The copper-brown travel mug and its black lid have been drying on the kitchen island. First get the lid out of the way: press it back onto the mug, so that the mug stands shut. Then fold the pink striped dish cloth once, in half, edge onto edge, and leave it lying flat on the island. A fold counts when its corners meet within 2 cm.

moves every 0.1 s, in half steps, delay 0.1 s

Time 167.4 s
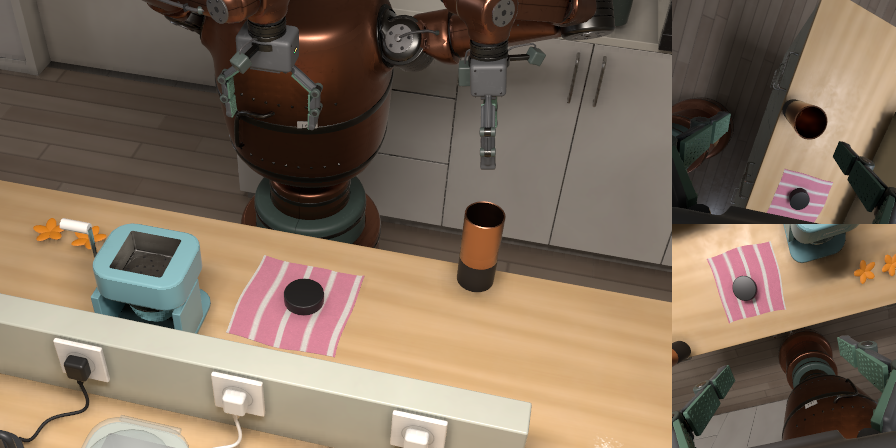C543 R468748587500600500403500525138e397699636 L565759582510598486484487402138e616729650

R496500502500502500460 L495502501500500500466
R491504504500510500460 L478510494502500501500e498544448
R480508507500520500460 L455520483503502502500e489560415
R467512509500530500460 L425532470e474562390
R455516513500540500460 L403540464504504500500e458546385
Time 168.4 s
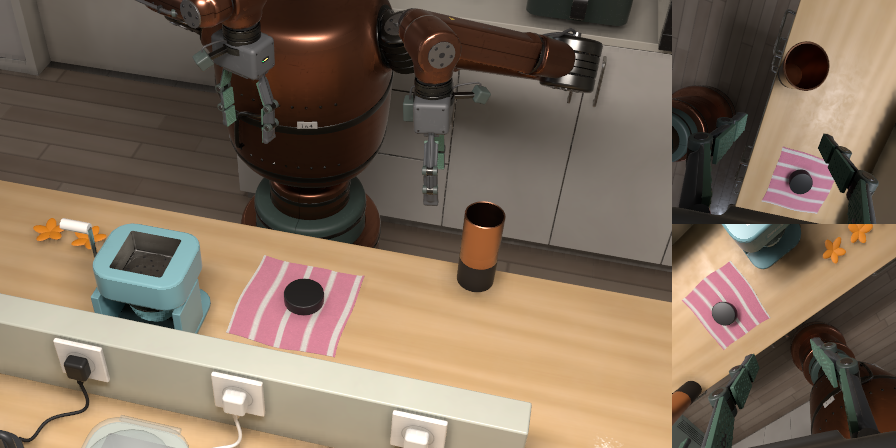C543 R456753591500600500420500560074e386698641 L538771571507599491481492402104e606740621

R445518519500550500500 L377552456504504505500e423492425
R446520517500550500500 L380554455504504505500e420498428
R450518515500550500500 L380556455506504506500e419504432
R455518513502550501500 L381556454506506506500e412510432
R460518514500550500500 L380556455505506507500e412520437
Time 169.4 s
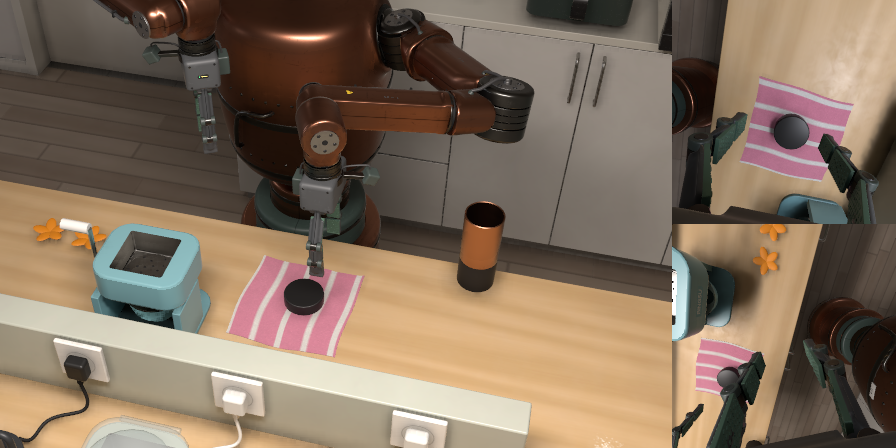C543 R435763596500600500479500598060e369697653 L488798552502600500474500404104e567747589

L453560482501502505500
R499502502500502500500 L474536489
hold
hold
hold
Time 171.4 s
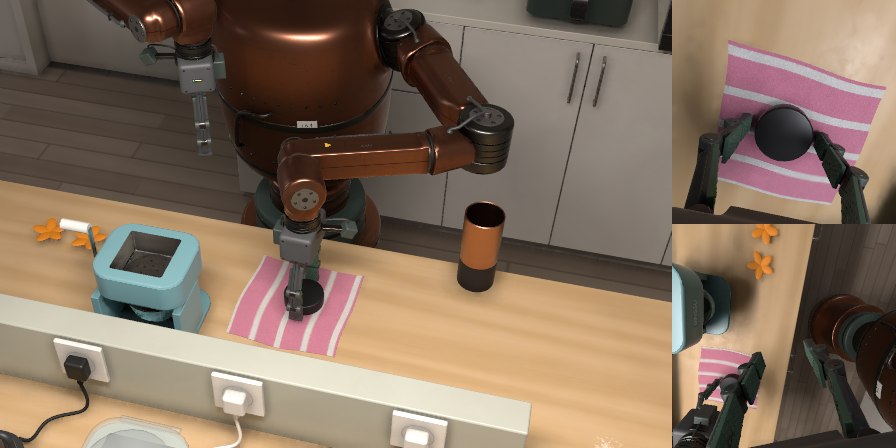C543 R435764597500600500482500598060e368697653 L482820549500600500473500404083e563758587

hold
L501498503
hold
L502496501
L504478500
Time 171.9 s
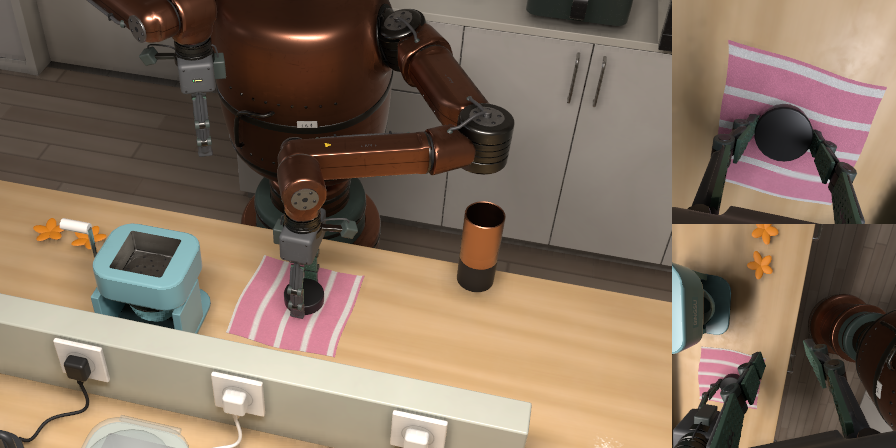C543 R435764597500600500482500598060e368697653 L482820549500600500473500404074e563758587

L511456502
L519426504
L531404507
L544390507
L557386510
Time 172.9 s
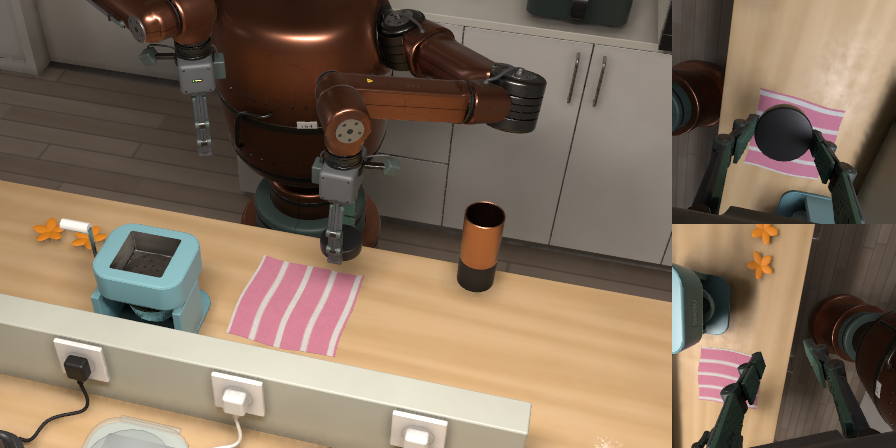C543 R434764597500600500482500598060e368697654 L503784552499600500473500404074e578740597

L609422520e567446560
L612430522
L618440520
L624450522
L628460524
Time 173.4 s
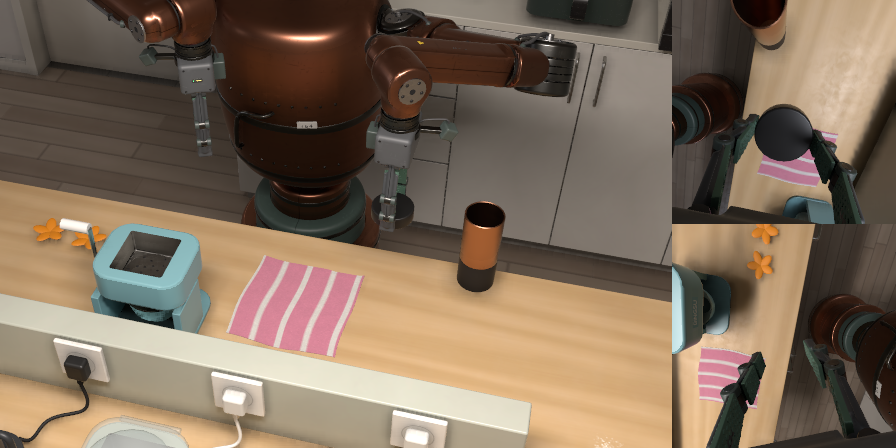C543 R435764597500600500482500598060e368697654 L527769557499600500473500404074e593732610

L629472525
L630484523
L627494521
L620498521
L602500520
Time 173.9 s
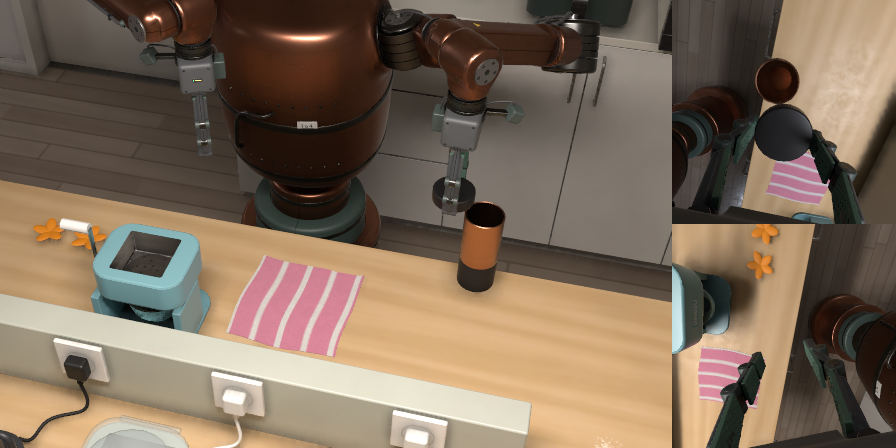C543 R435764597500600500482500598060e368697654 L551766561499600500473500404074e605732623

L579500516
L548500509
L523500504
hold
hold
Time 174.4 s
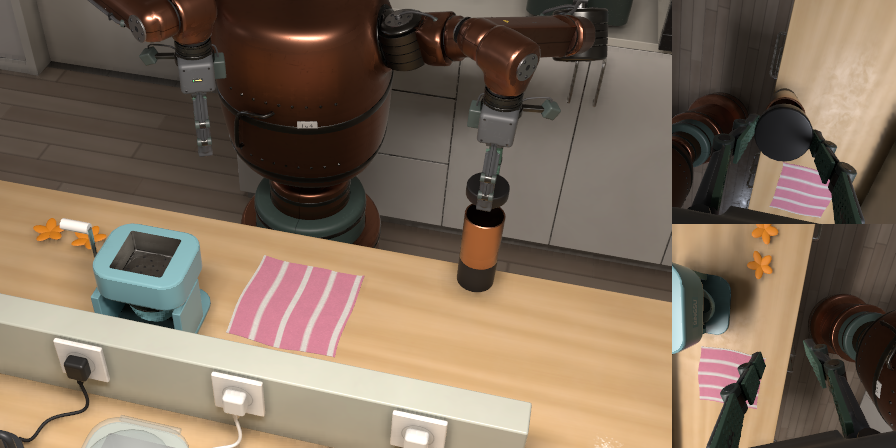C543 R435764597500600500482500598060e368697654 L564766564500600500473500404074e611732633

hold
L500516500
L501534498
L501548498
L501550498
L500542500
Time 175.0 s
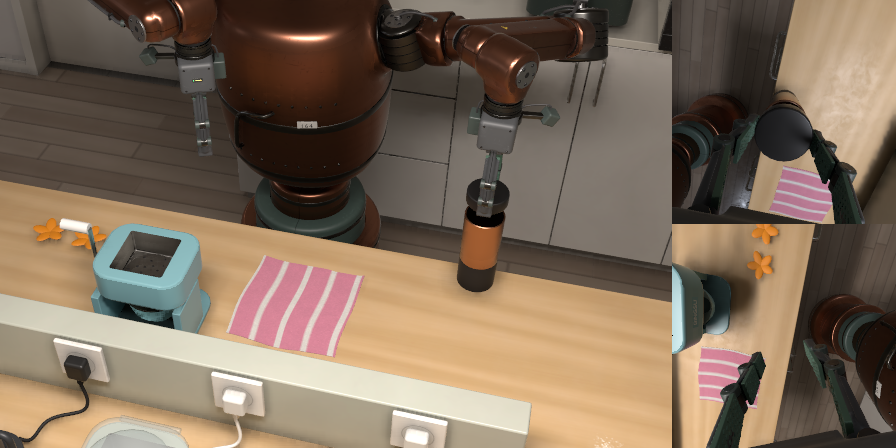C543 R435764597500600500482500598060e368697654 L564772563500600501473501404074e612733634

L499534502
L499528502
L499524502
L499524502
L499530502
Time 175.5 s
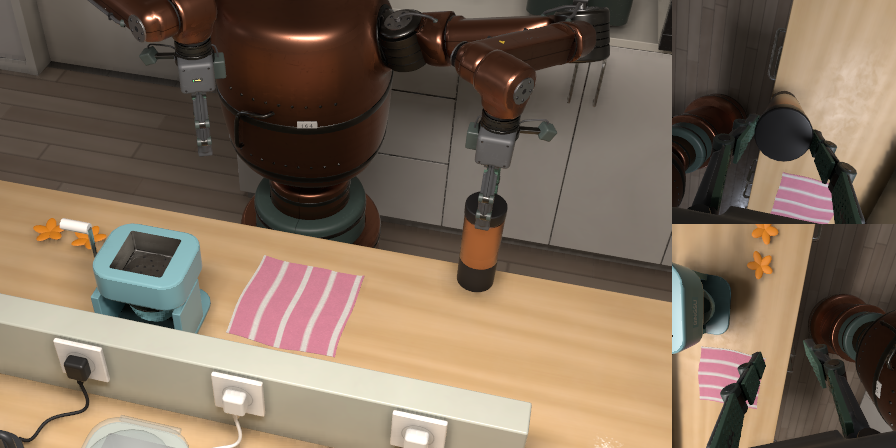C543 R435764597500600500482500598060e369697654 L564777563500600500473500404074e613733635

R501500498 L500532500
L499528502
L499514502
L499496502
L500482500
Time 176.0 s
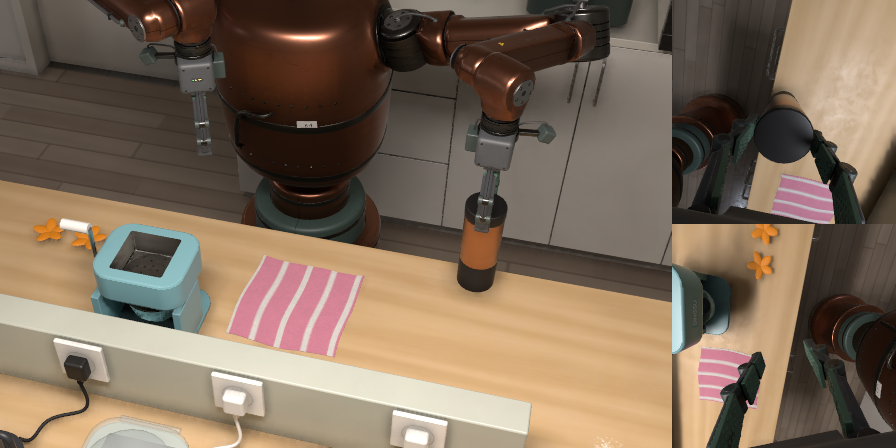C543 R434764597500600500482500598060e369697654 L564779563500600499473499404075e613733636

L499472502
L499472502
hold
hold
L500494500
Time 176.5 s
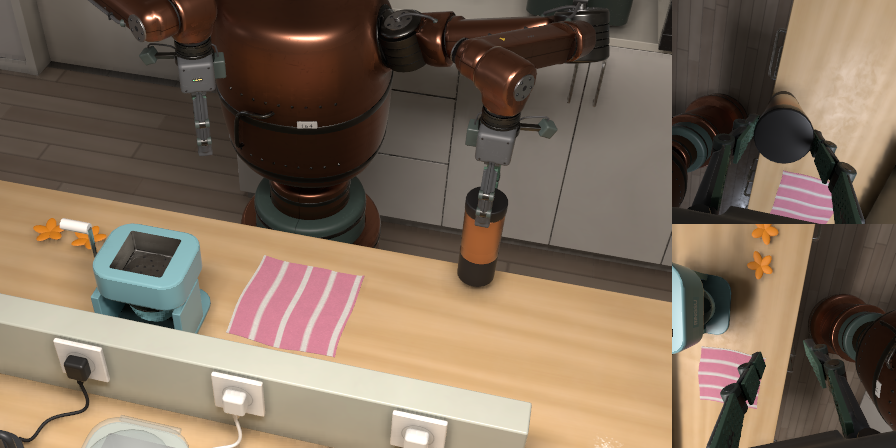C543 R435764597500600500482500598060e369697654 L564775563500600500473500404074e612733635

hold
hold
hold
hold
L500506500
L499516502
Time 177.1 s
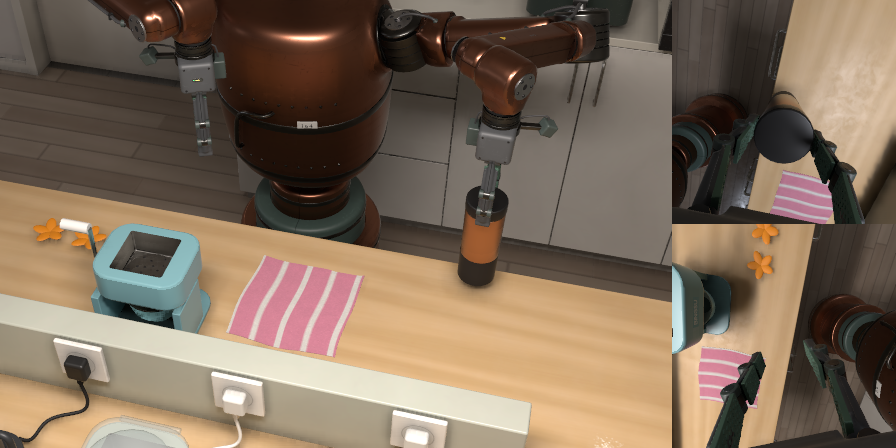C543 R435764597500600500482500598060e369697654 L564775563500600500473500404074e612733635

L501522503
L501524503500500500524
L500516500
hold
hold
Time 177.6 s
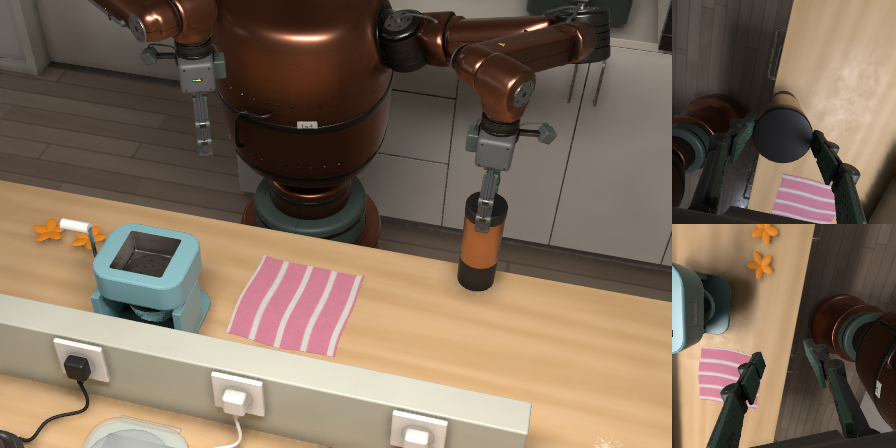C543 R435764597500600500482500598060e369697654 L564779563500600500473500404083e613733636

hold
L501500503
L501496503
L499476502e497490501
L496454500500500500460
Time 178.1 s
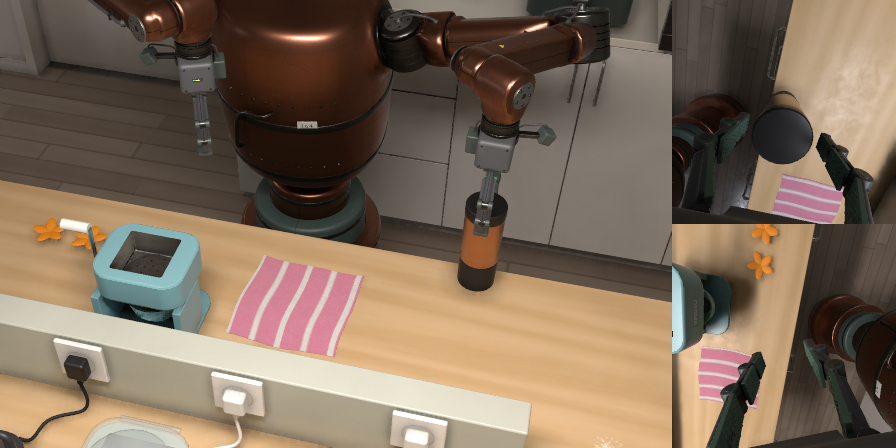C543 R435764597500600500482500598060e369697654 L564779563500600500473500404098e613734636

L477432500500500500460
L450428503500500500460
L413448502500500500460
R501502498500502500467 L382476503501502498460
R511514493500506500500 L364500504501502498460
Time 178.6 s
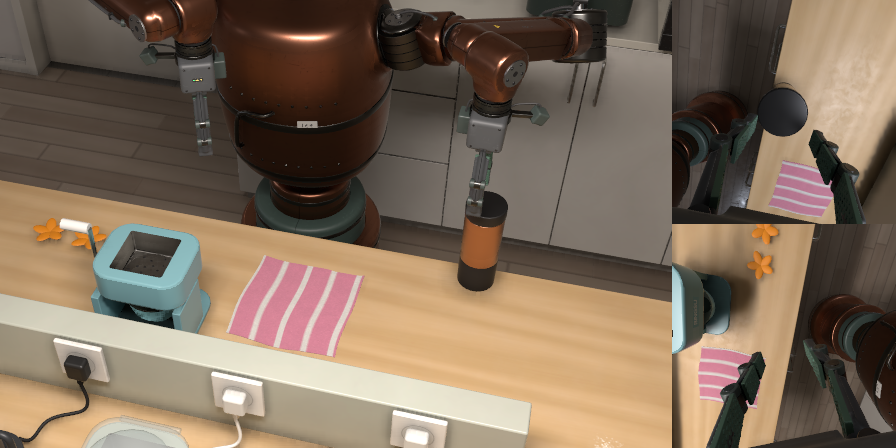C543 R435764597500600500482500598060e369697654 L557768563499600500473500404074e609731630

R527532481500512500500 L356510504500500500462
R547556467500518500500 L356516504e435498425
R563572456500524500500 L359526503e430498426
R573586450500528500500 L368548504e433504433
R578592446498532499500 L380568504
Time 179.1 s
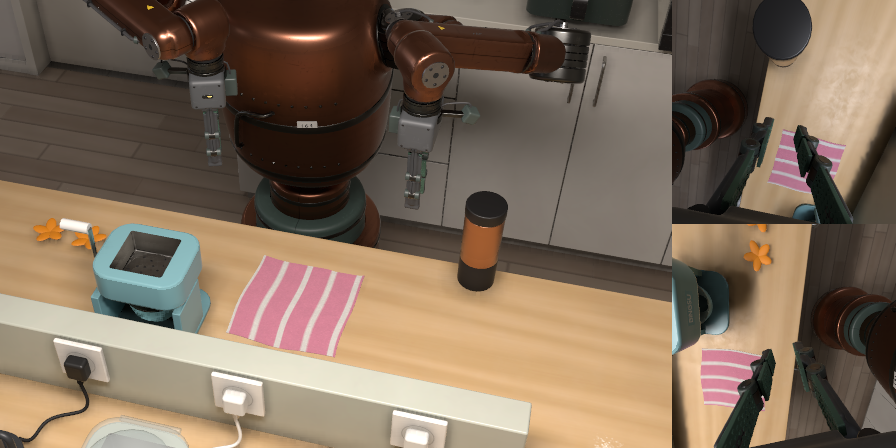C543 R443773591499600500493500600027e377699644 L525770564500600500473500404027e594732611

R579598444498536499500 L403594504
R576598445498538499500e577536436 L426614503
R568604452498534499500e572540440 L452628502
R558604460498528499500e563542449 L473628503
R543594470498522499500 L489612503
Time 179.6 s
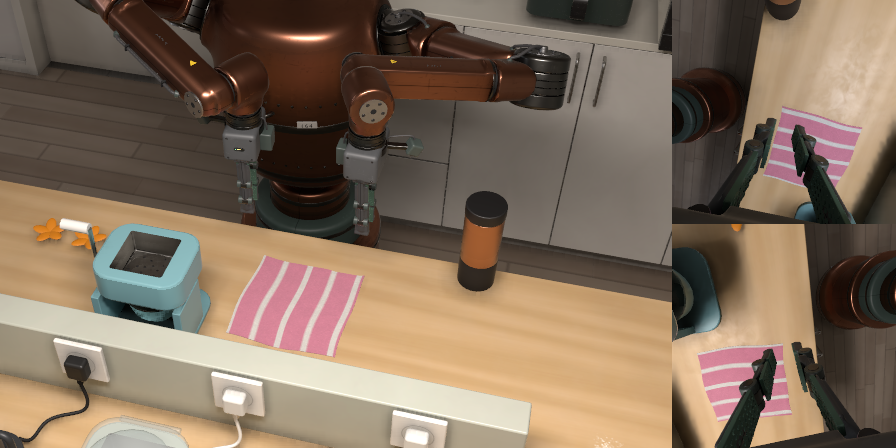C543 R458794580499600501518499598027e393707631 L508792564501600501473501404027e587740602

R530576480497518498500 L496588502
R516548488 L499554502
R506522497498506499500
hold
hold
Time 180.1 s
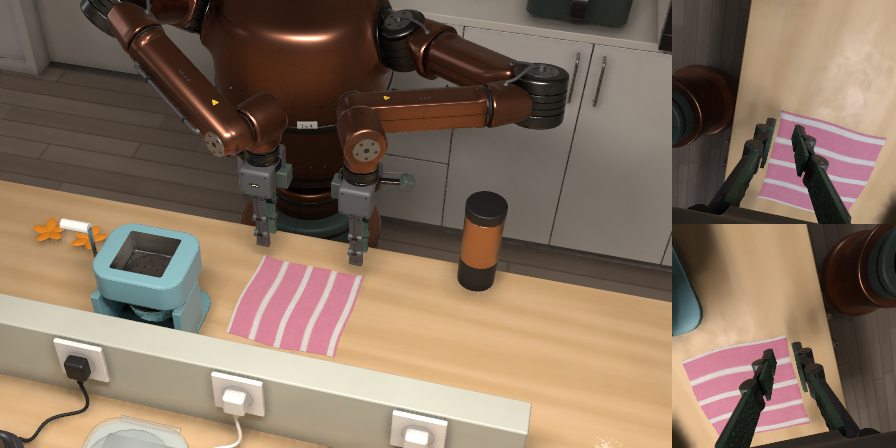C543 R463806577500600500528500596027e397712627 L507806564500600500473500404027e588745602

R500500500
hold
R499510497 L498510499
R499526495 L499526495
R496544491 L496546491
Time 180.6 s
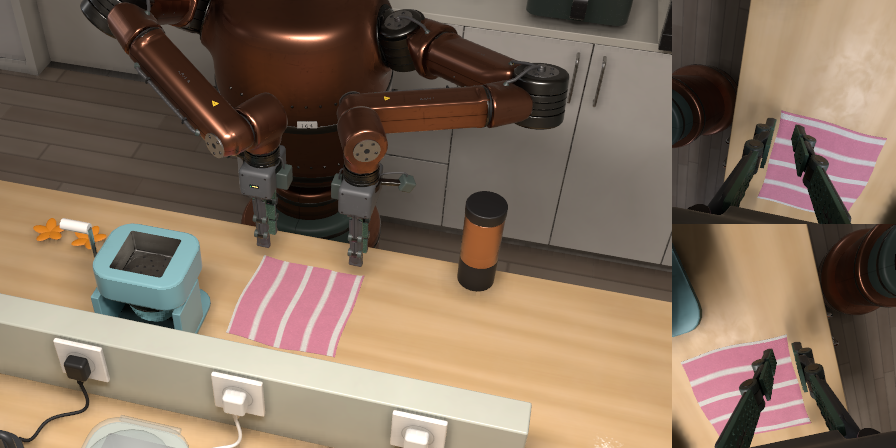C543 R463807576500600500528500596027e397712627 L507807564500600500473500404027e588745602

R495558488 L496560486
R497560489 L497560489
R499550495 L499548495
R499538497 L498536499
R500526500 L500526500
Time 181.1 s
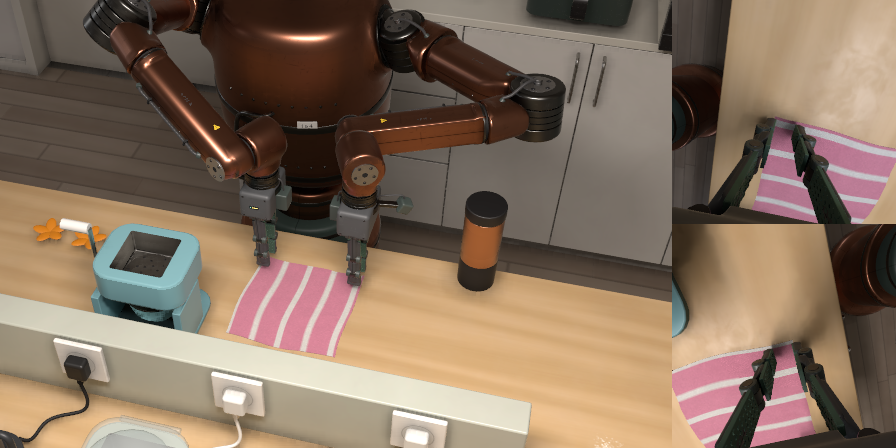C543 R463818574500600501528499596027e398719623 L506818562500600501473500404027e587750600

R498520499498500499493 L498520499500502500493
R498510496 L498510496
R497508494500500500490 L497506494500500500490
R496506491500500500490 L498506492e493496496
R496506491502500501491 L499506490500500500492
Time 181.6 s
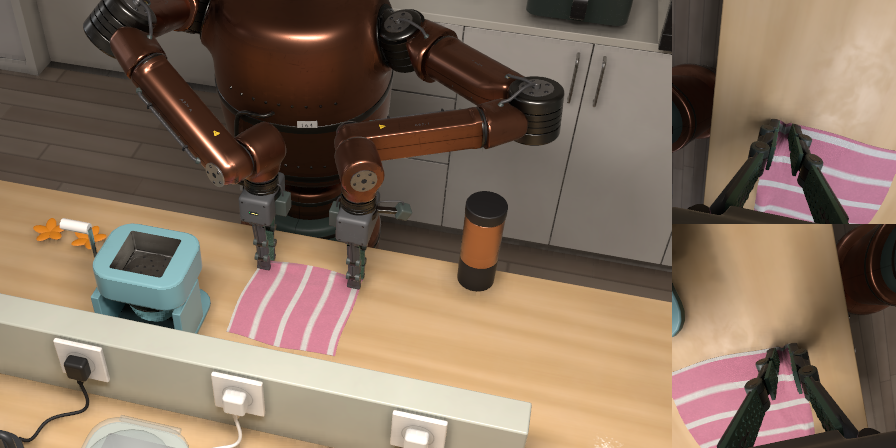C543 R462820574500600500528500596015e398721622 L506820561500600500472500404016e587752600

R496506491500500500493 L497506489500500500492
R497506494 L498506492500500500494
L499506495
R498498496 L500496496500500500495
R497484494e505490503 L499482495
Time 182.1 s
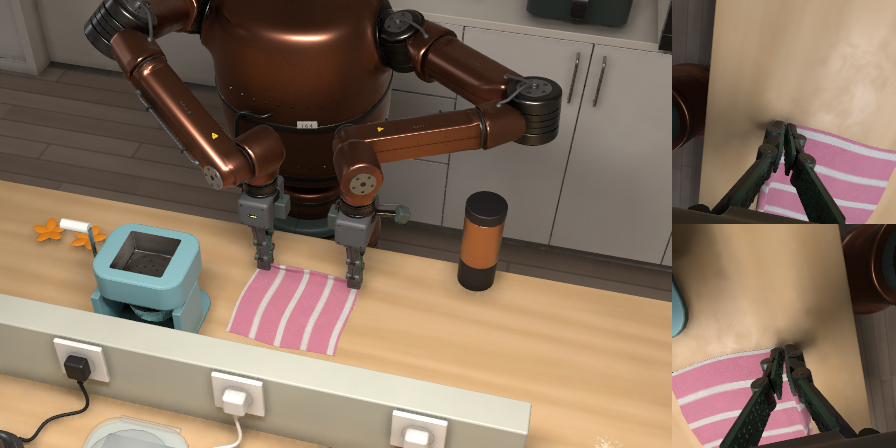C543 R462821572500600500528500596005e398722622 L506821559500600500472500404003e586751599

R494464487502500501490e502482508 L497464489
R492444482 L494446483
R493438477 L493440477
R492446474 L492446474
R494464478 L493462477
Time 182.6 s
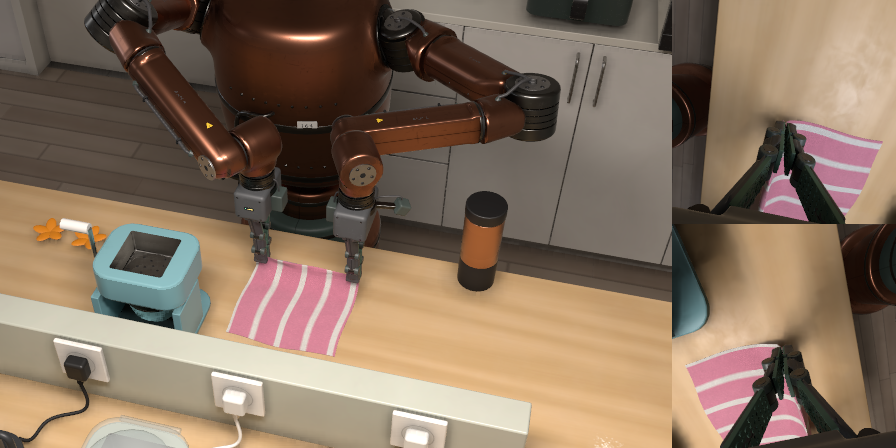C543 R461811568500600500528500596002e399718623 L505811555500600500472500404002e584748598

R495478488 L495478488
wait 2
R500500500
hold
R499498497 L499498497
R495490485 L495490485
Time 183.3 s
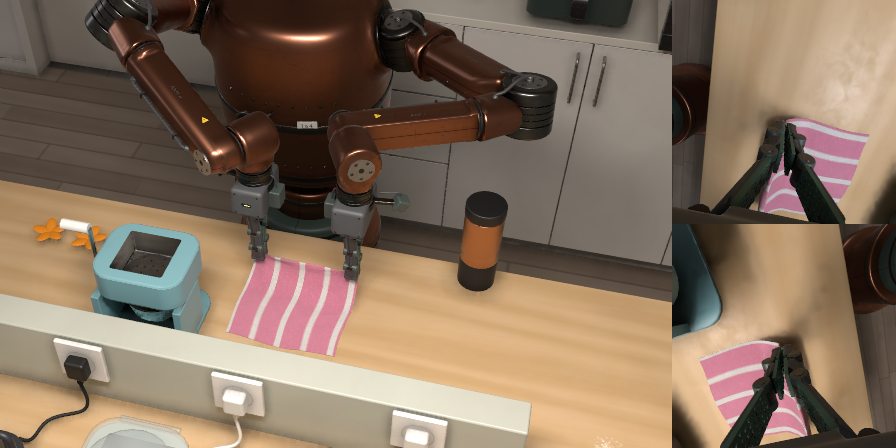C543 R460809566500600500528500596002e399718623 L504809554500600500472500404002e583747597

R489482468499500502500 L490482466
R483478446 L483476446
R478478431 L478478431
R476488421 L475488423
R474500418499500502500 L476500419
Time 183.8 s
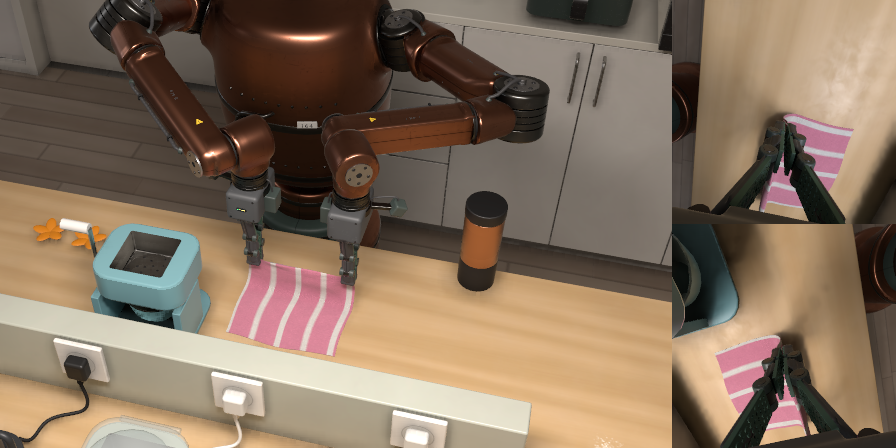C543 R458805559499600501528500596002e401720622 L502805546500600501472500404002e577747594

R475516420 L476516421498500499500e438510471
R477530424 L477530424
R480546435499500502500 L480546435
R483558446 L483558446
R487560462498500503500 L489562463
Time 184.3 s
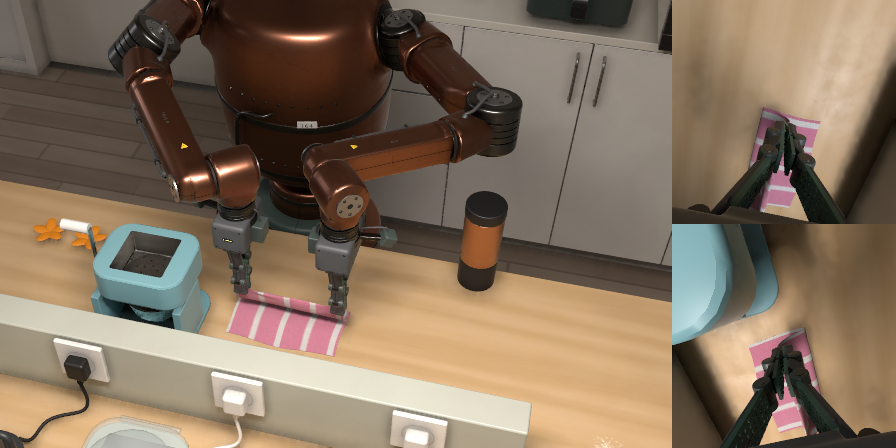C543 R453810541499600501528499596002e411736615 L497810529500600501472501404002e563752587

R493552477499500502534 L494554478497500501534
R497534489 L497534489
hold
L498504499500500500500
hold
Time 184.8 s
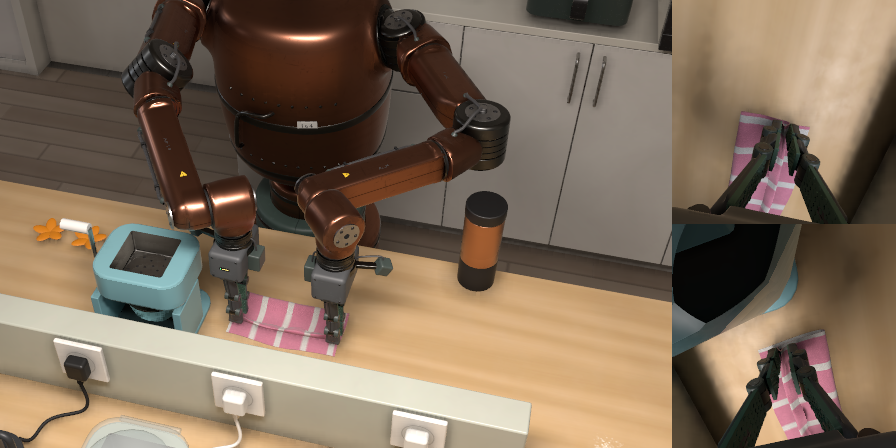C543 R452818537498600501528499596022e414742614 L496819525500600500472500404019e561755586

R499500502
hold
hold
R498498499499500502500 L500498500
R495498488497500501500 L497500489497500501500
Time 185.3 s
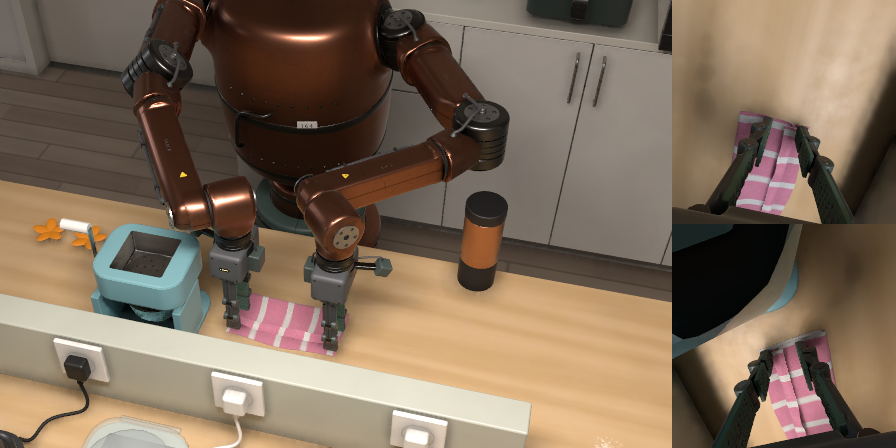C543 R452819537498600501528500596036e413742614 L496819525500600501472501404036e561755586

R493500477495500501500 L494500478495500501500
R488500470492500502500 L491500467492500502500
R487500467491500504500 L491498464489500503500
R488498465488500505500 L489496463489500503500
R491496464488500505500 L488496465488500505500
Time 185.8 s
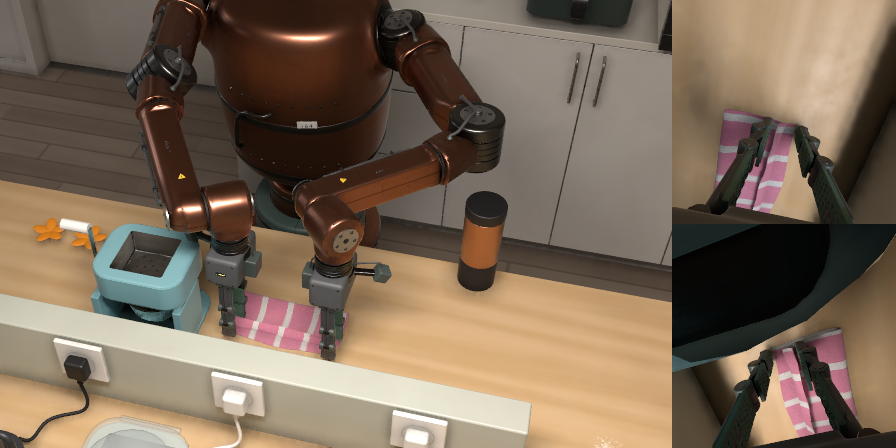C543 R450819532496600497528504596036e415744613 L495819519499600496472496404036e559756586

R490496466488500505500 L489498468488500505500
R491498472489500503500 L491498472489500503500
R494500478 L494502478
R494502483 L496504484
L496504491
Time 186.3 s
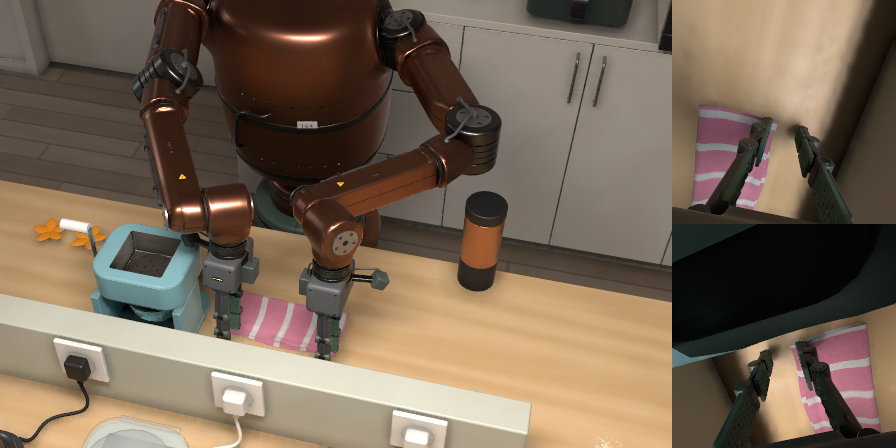C543 R448818526494599489528512595036e418747613 L493819513497599489472489405036e556757585

R498504496
hold
hold
R500500500
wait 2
R502482504 L500482504e505484503
R504462509 L504462509
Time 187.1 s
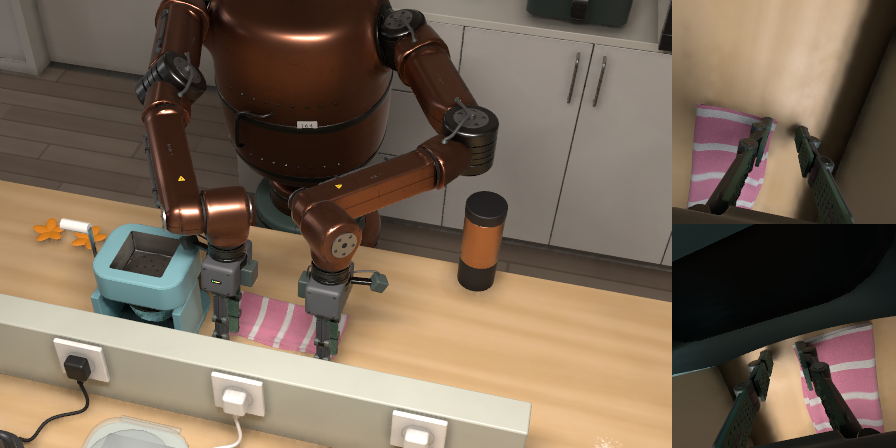C543 R448819525494599489528512595036e419748613 L492819512497599489472489405036e556757585

R504440521 L507442520
R506430534500498500524 L513432533500500500524
R509428552 L522428550
R511430572500500500500 L529430566
R515430590e443384543 L536430581500500500500
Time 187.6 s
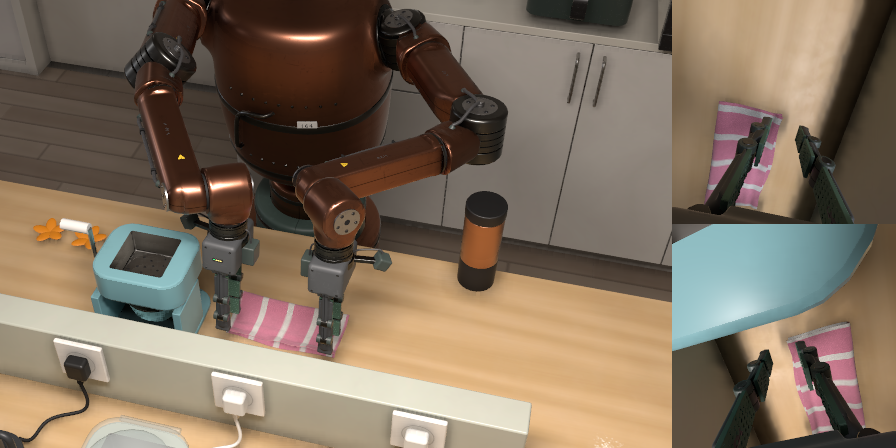C543 R449807531494599489527512595043e411733616 L495807518497599489472488405045e563750588

R518428601e448386549 L540430590
R518432603 L541432593
R515438597 L541436589
R513448581 L533446575
R509458563 L526458559e539470528
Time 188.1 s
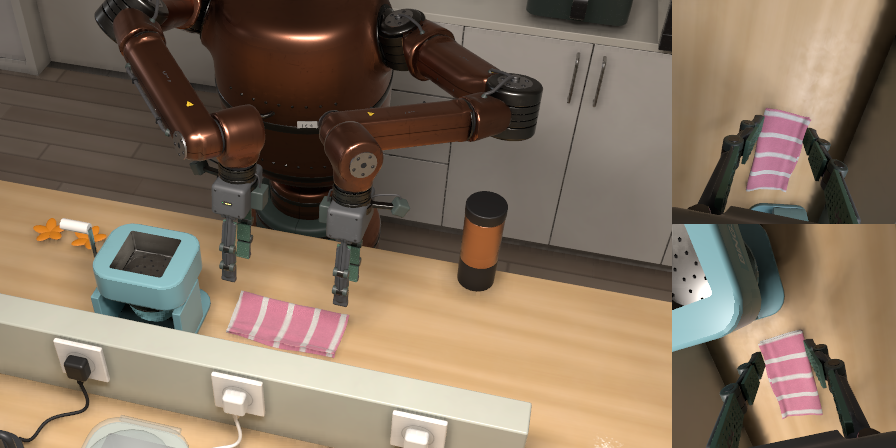C543 R452793551494599488528513595060e401712626 L503793536497599488472487405061e578743596

R506474538 L516474537
R503488518
hold
L499500502
hold
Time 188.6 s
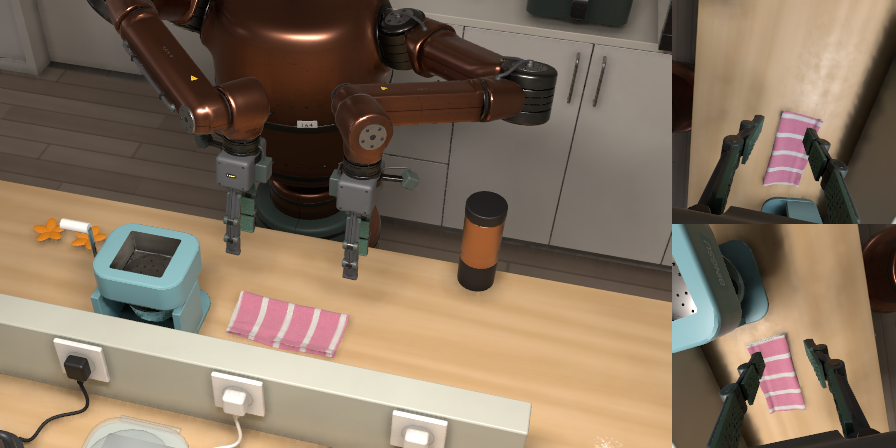C543 R453789557494599489528512595060e400709628 L505789542497599488472488405061e581740598

hold
hold
hold
hold
hold
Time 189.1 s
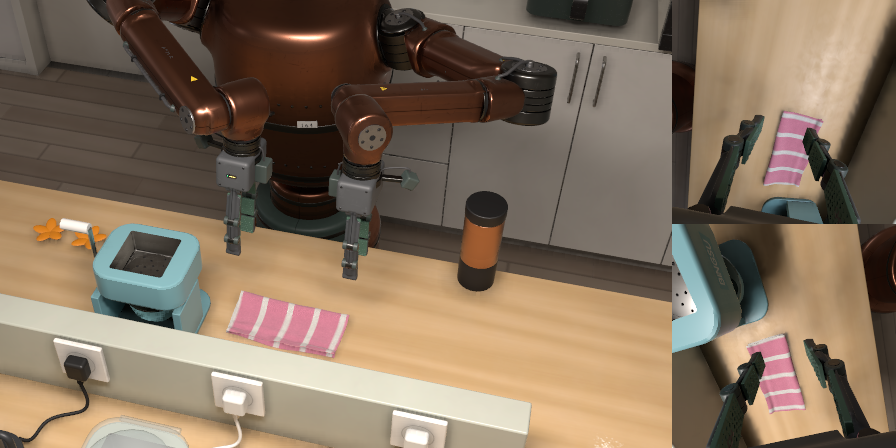C543 R453789557494599489528512595060e400709628 L505789542497599489472488405061e581740598

hold
hold
hold
hold
